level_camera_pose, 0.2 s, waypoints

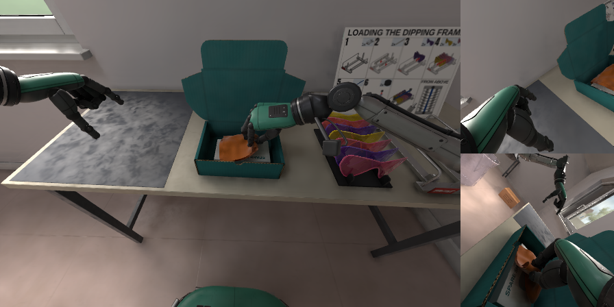R 55 308 324, -26 92 29, -96 -29 4, 0, tips 16 35 126, 25 49 125, 6 50 126, -10 43 56, -22 42 50. L -297 220 323, 27 94 19, -25 26 -93, 61, tips 15 5 125, 15 -98 126, 7 -43 74, -10 -40 66, -21 -39 59. Base. Head 3 34. Camera 391, -1 74 67, 100 1 0
R514577331474592529404471504000t500500500i500500500m500500500r500500500l500500500 L426555331527594519475526407061t500500500i500500500m500500500r500500500l500500500 B500500500 E500500

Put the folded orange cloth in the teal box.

R514578331475592529404472504000t500517495i497494497m499493496 Lm500499500r500500499 E501500
